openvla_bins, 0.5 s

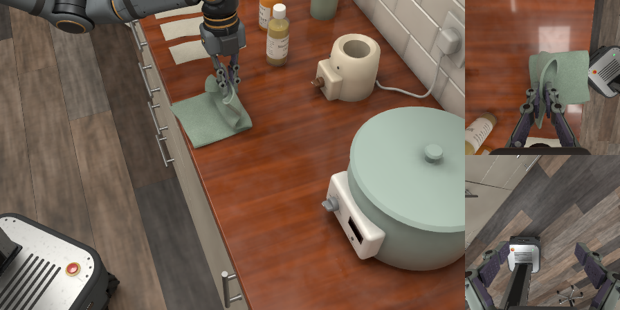R -216 346 701, 2 60 80, -43 73 -54, 106. L -8 -144 1037, 9 72 69, -94 30 -18, 7. Camera 1707, -3 -60 -80

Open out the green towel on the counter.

128 128 128 128 128 128 255 188 125 156 145 133 124 10
